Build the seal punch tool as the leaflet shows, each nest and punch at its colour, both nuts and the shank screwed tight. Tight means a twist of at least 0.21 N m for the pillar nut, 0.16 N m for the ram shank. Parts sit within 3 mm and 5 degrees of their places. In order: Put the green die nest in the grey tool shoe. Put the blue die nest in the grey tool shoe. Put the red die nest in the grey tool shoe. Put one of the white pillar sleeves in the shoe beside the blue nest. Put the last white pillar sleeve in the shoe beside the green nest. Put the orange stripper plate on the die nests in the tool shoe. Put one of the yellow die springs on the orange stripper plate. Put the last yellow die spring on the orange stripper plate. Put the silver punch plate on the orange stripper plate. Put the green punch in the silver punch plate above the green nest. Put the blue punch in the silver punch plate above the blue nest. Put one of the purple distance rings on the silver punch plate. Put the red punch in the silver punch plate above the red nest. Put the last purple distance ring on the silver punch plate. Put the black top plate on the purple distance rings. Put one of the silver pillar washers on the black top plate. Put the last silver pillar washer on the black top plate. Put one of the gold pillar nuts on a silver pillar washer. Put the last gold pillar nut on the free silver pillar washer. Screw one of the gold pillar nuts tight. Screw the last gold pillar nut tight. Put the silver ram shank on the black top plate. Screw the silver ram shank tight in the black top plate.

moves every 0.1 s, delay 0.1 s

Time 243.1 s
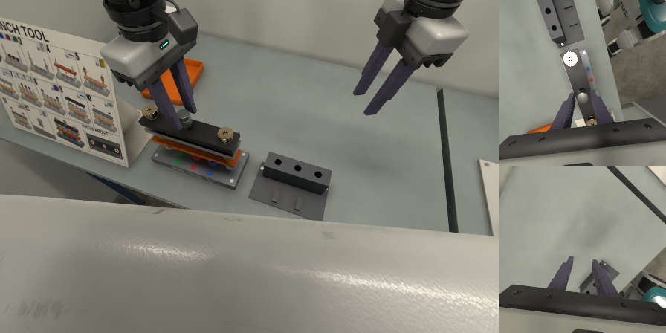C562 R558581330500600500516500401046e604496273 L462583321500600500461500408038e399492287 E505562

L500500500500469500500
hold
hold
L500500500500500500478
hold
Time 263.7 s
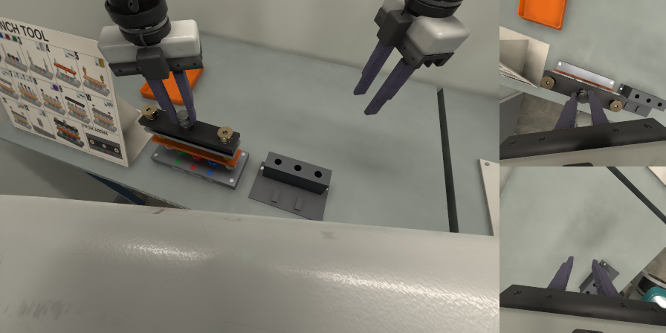C562 R558580330500600500516500401046e604496273 L462584321500600500600500506026e392511292 E505562

L500500500500555501500e501504502
L500500500500555500500
L500500499500551501500
L500500500500532500500
L500501500500512500500
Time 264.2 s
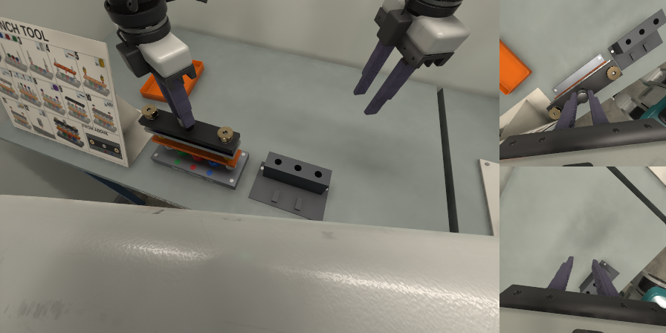C562 R558580330500600500516500401046e604496273 L462584320500600500563500422026e392515293 E505562

hold
hold
L500501500500500500515
hold
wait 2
L500500500
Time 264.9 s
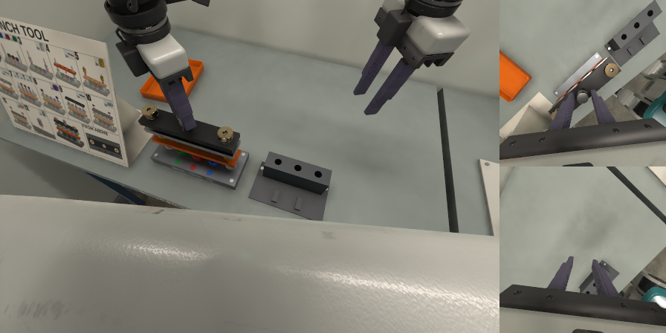C562 R558580330500600500516500401046e604496273 L462584320500600500560500420041e392516293 E505562

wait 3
L500500500500478500500e501494499
L500500500500455500500
L500500500500447500500
L500500500500447500500
L500500500500447500500e502492499
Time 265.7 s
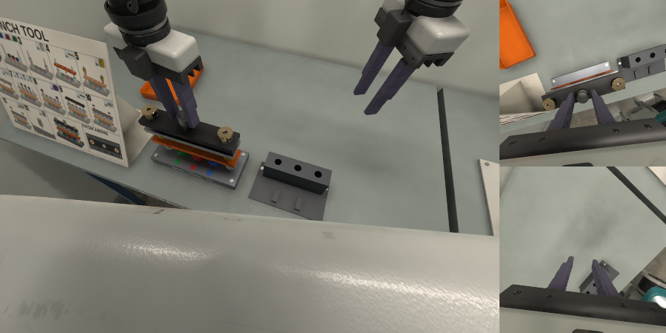C562 R558580330500600500516500401046e604496273 L462584321500600500592500461041e392514293 E505562

L500500500500450500500
L500499500500469500500
L500500500500489500500
hold
L500500500500500500475
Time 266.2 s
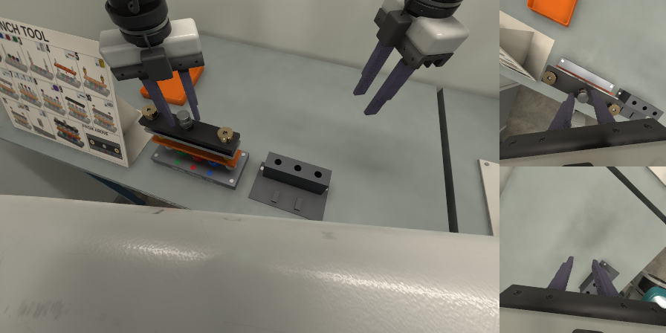C562 R558581330500600500516500401046e604496273 L462584320500600500596500529041e393511292 E505562

hold
hold
hold
hold
hold
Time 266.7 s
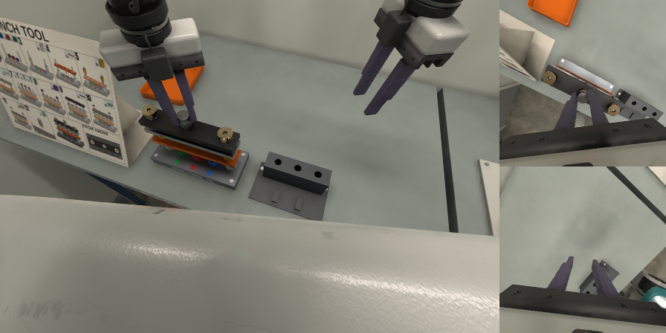C562 R558581330500600500516500401046e604496273 L462584320500600500596500529026e393511292 E505562

L500500500500504500500
L500500500500521500500
L500500500500539500500
L500500500500547500500e499503501
L500500500500548500500
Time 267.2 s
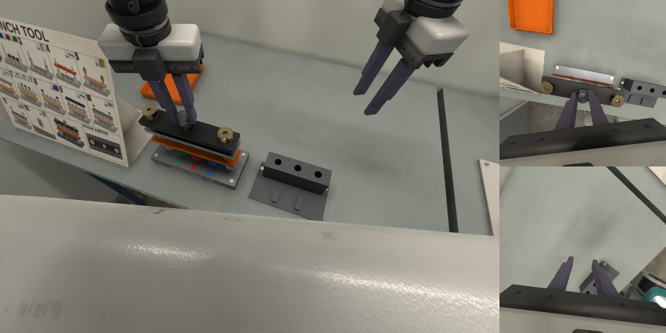C562 R558581330500600500516500401046e604496273 L462584321500600501600500491026e392513293 E505562

L500500500500548501500
L500500500500545500500
L500500500500529500500
hold
hold
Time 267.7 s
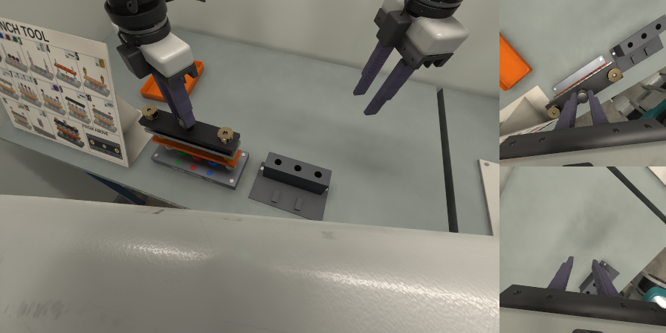C562 R558581330500600500516500401046e604496273 L462584321500600500571500429026e392515293 E505562

L500501500500501500500
hold
L500501500500501500515
hold
hold
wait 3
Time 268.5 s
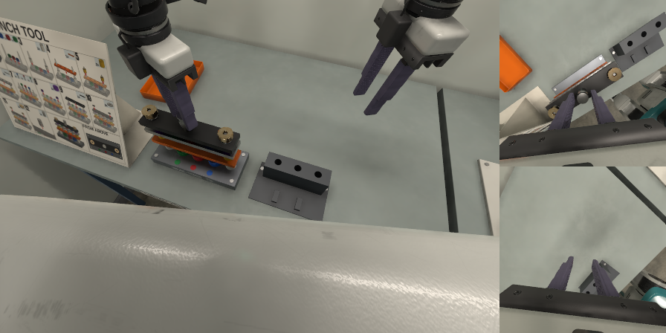C562 R558581330500600500516500401046e604496273 L462584320500600500570500429041e392515293 E505562

L499491500e500493498
L496482501
L487478504500497500500
L477478508500493500500
L474482509500488500500
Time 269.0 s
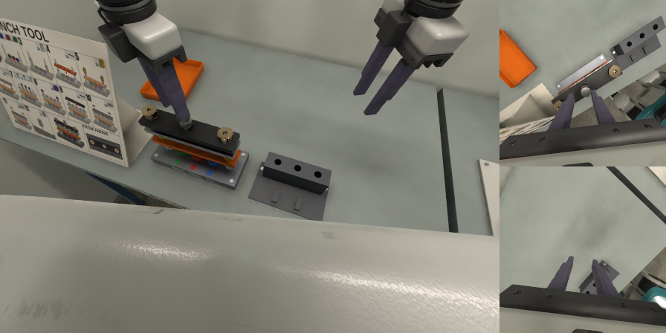C562 R558581330500600500516500401046e604496273 L458577322500600500572500431041e390513291 E505562

L474489508500484500500
L471491509500482500500
L466491511499482501500
L463491512499482501500e486499485
L462491513500482500500e486498484
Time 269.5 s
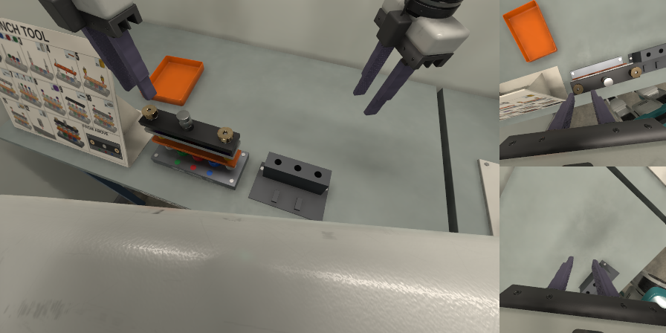C562 R558581330500600500516500401046e604496273 L441570327500600500590500456041e382513284 E505562

L464490512501482500500
L465491511500482501500
L469492511500482501500
L471493510500483501500
L465493512500484501500
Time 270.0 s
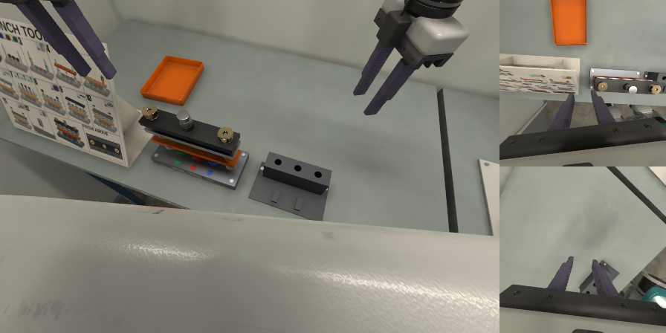C562 R558581330500600500516500401046e604496273 L422566333500600500599500490041e376513277 E505562

L458493513500484500500
L458494514500483500500
L461495513500483501500
L463497512501483501500
L466498511501484501500e499497497
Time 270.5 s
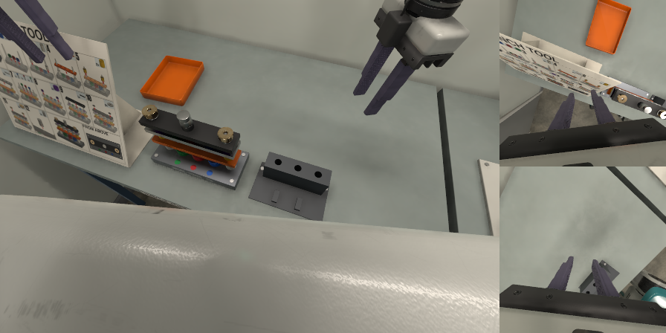C562 R558581330500600500516500401046e604496273 L401562340500600500598500521041e373514273 E505562

L474499509500487501500
L483499506500492501500
L492499503500496501500
hold
L500500500
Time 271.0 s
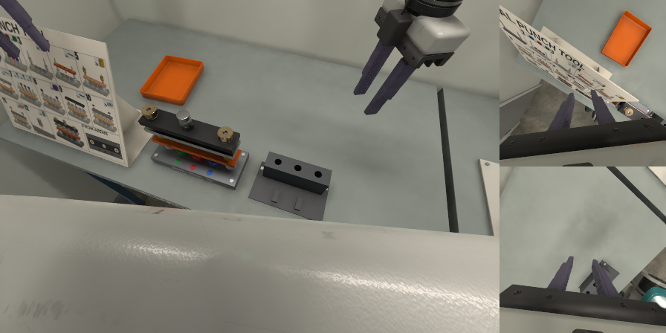C562 R558580330500600500516500401046e604496273 L391561343500600500592500538041e373513273 E505562

hold
hold
hold
hold
hold
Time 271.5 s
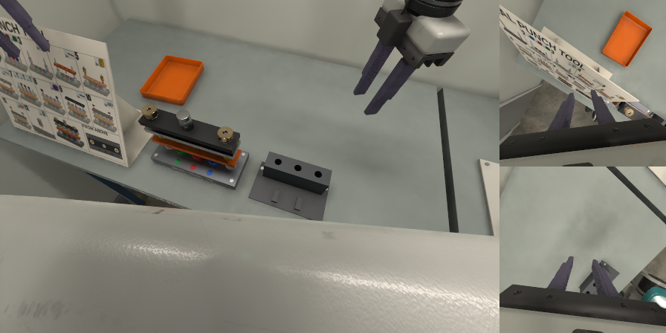C562 R558580330500600500516500401046e604496273 L391561343500600500592501538041e373513273 E505562

hold
hold
hold
hold
hold
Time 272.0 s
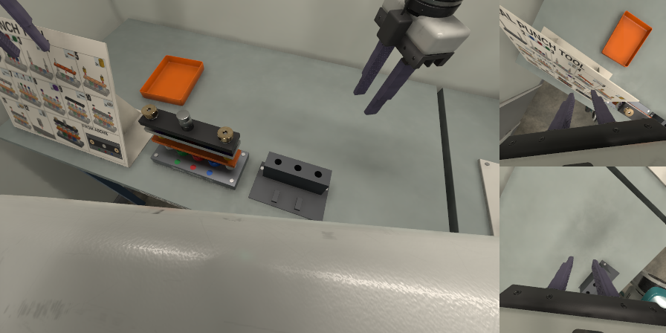C562 R558580330500600500516500401046e604496273 L391561343500600500592500538041e373513273 E505562

done
